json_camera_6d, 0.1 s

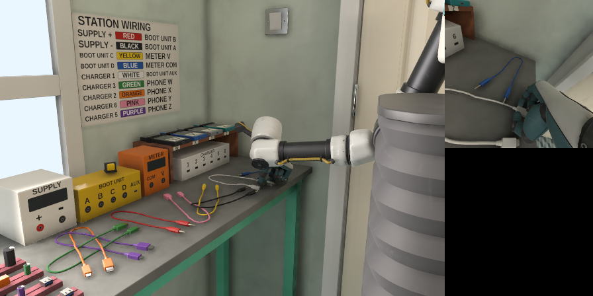R 134 111 1116, -19 89 41, 66 -19 73, 5, tips 18 33 106, 18 59 109, 7 45 63, -10 43 56, -22 42 51. Base. Camera 361, 0 -97 -23
{"arm": {"position": [0.134, 0.111, 1.116], "rotation": [-0.723, -0.410, 0.556, 0.663, -0.186, 0.725], "gripper": 0.005, "thumb": [0.018, 0.033, 0.106], "index": [0.018, 0.059, 0.109], "middle": [0.007, 0.045, 0.063], "ring": [-0.010, 0.043, 0.056], "little": [-0.022, 0.042, 0.051]}, "base": [0.000, 0.000, 0.000]}

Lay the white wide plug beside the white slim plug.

{"arm": {"position": [0.134, 0.112, 1.116], "rotation": [-0.723, -0.410, 0.556, 0.663, -0.186, 0.725], "gripper": 0.009, "thumb": [0.018, 0.029, 0.107], "index": [0.017, 0.063, 0.109], "middle": [0.007, 0.045, 0.063], "ring": [-0.010, 0.043, 0.056], "little": [-0.022, 0.042, 0.051]}, "base": [0.000, 0.000, 0.000]}
